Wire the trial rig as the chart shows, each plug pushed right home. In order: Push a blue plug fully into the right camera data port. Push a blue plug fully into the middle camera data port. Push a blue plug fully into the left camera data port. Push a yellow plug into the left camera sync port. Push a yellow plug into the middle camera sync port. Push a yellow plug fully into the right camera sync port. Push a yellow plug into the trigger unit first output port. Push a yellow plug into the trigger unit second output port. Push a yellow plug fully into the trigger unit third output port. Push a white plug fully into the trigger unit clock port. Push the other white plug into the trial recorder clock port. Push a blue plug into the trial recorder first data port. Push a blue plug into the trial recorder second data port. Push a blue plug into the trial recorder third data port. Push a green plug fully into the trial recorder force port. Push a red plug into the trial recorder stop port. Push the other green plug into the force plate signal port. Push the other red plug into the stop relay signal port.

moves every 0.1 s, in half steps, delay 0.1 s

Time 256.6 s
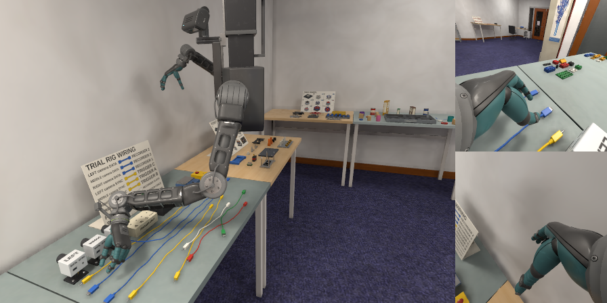C517 R413528669500600500400500502096t515488623i521606624m504606625r487607622e497524723 L390651443459577451426503567019t515477624i515429625m507457574r490459566e480603490

hold
hold
L492506492
L484512482500502500500
L475518474
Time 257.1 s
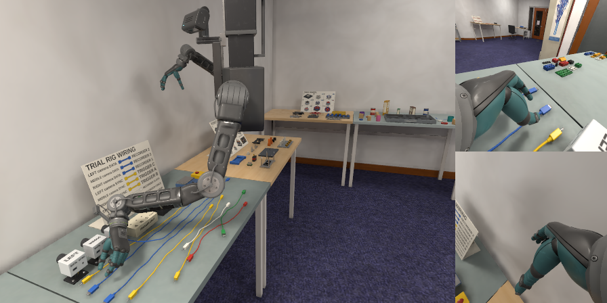C517 R413528669500600500400500502096t515488623i521606624m504606625r487607622e497524723 L388654442459577451426503567019t515477624i515429625m507457574r490459566e478602491

L474524471500504500500
L477532476
L484534482
L492532490
L495524495
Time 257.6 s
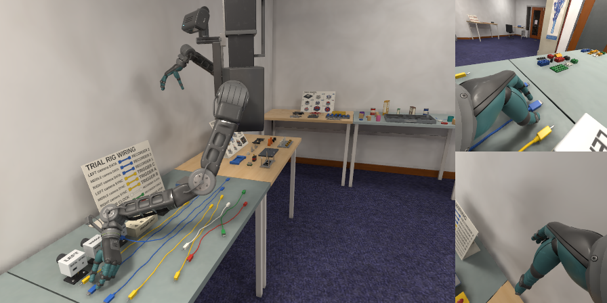C517 R413528669500600500400500502096t515488623i521606624m504606625r487607622e497524723 L382661436458577452427504569019t515477624i515429625m507457574r490459566e470599490

hold
L502510500
hold
Lt497502500
hold
Lt497499500i500503500
Lt498493499i501508499m500500498r500500498
Lt499487498i502514497m500500497r500500497
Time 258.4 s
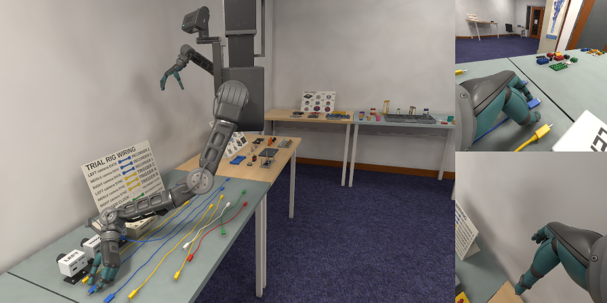C517 R413528669500600500400500502096t515488623i521606624m504606625r487607622e497524723 L382662436457576452427503569018t517476624i515430625m507457574r490459566e468599491

Lt499482496i502517495m500500497
Lt499484496i502513496m500500497r500500497
Li501511497m500500497r500500497
Lm500500497
Lt498487496i501512496m500500497r500500497
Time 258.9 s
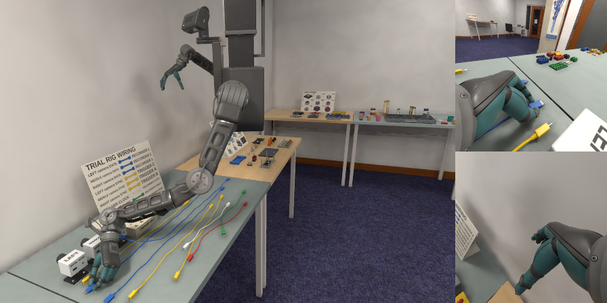C517 R413528669500600500400500502096t515488623i521606624m504606625r487607622e497524723 L381662436457576452428503569004t519468623i516440624m507457569r490459561e468599491

Lt499485496i502512496m500500497
L504502501i502513496m500500497r500499497
L506488499m500500497
L509470498
L511442496500506500500t499488497i502513496m500499498r500499499
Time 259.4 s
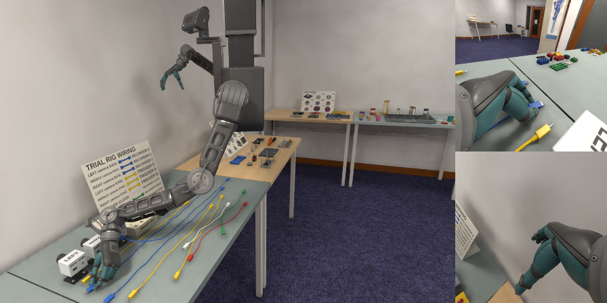C517 R413528669500600500400500502096t515488623i521606624m504606625r487607622e497524723 L382661436458577452427503569004t517467623i516440624m507457564r490458557e468599491

L509422498500512500500t499494499i501508498r500499499
L510408500500522500500t500495499i501507498m500499499e565504457
L508400508500532500500t501492497i501509497r500499499e571498450
L510400510500538500500t502489497i502510497e573492449
L509408512500538502500t502487496i502512496e566486452
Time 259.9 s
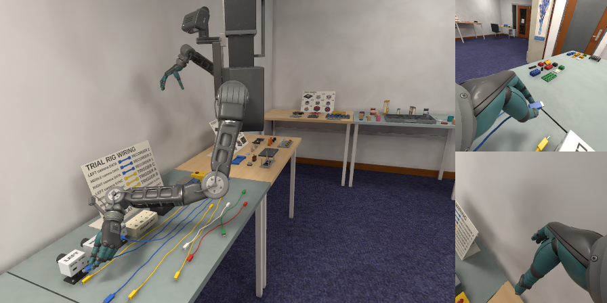C517 R413528669500600500400500502096t515488623i521606624m504606625r487607622e497524723 L385640437450577460441503580005t516468624i516440625m507455563r490457556e482600483

L507422514500538502500t502486495i502514495
L507436514500540500500t502484495i502516494
L509458516500540500500t502487496i502514495
L509480516500540500500t502489497i502512496
L510494519500538500500t501494499i501506498e557474466
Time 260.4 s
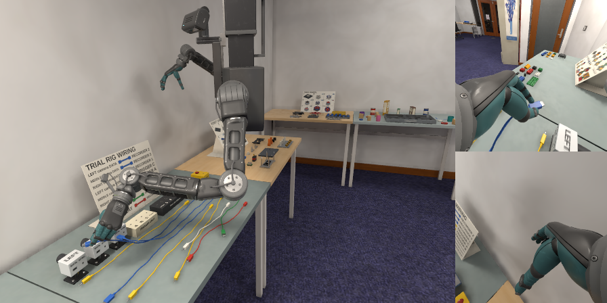C517 R413528669500600500400500502096t515488623i521606624m504606625r487607622e497524723 L387624442440577479471503596004t516467624i516440625m507455563r490457556e498596472

L510498519500538500500t501495498e555470465
L510498519502540502500e553468467
L508498520502540502500t501494498i501506498e548466468
L508498520500540500500
L508500520500538500500
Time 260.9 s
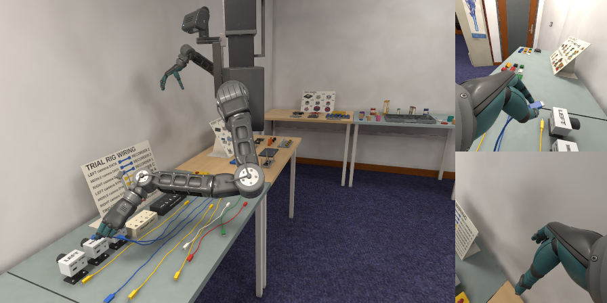C517 R413528669500600500400500502096t515488623i521606624m504606625r487607622e497524723 L389624447436577501505502600005t517468624i516440624m507455563r490457556e511589464

L508514518500538500500
L508532518502540500500e529462474
L508556518502540500500e519466478
L507576516500538500500t502492498i501506498e508478483
L502594517500538500500t502491498i501508498e494490490
